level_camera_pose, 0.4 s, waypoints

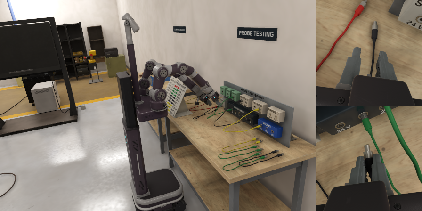R 437 732 1799, 55 83 4, 7 0 -100, 13. L 382 781 1981, 55 77 32, 51 0 -86, 28. Base. Camera 867, -4 35 93, 99 10 0
R609683700555583504507500400013 L595695745555577532551500414028 B500500500

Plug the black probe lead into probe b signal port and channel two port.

R610683700555583504507500400000 L612709751553576537558500418028
